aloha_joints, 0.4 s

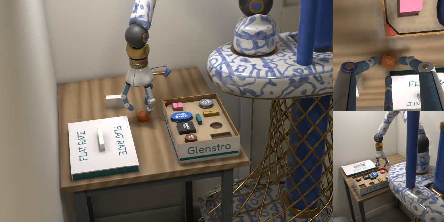R joints 16 45 31 115 -44 31 -9, 469 70 56, 0 0 -100, 57 82 0, 55, tips 0 -36 147, 31 18 146, -30 18 147. Torso joints 594. Base. Camera 639 1690 959, -13 -86 -50, -98 18 -5
[0.272, 0.789, 0.536, 2.007, -0.760, 0.549, -0.158, 0.39, 0.000, -0.036, 0.147, 0.031, 0.018, 0.146, -0.030, 0.018, 0.147, 0.594, 0.000, 0.000, 0.000]

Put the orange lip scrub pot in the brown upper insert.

[0.224, 0.850, 0.472, 1.994, -0.807, 0.488, -0.118, 0.30, 0.000, -0.027, 0.147, 0.025, 0.015, 0.146, -0.025, 0.015, 0.147, 0.594, 0.000, 0.000, 0.000]
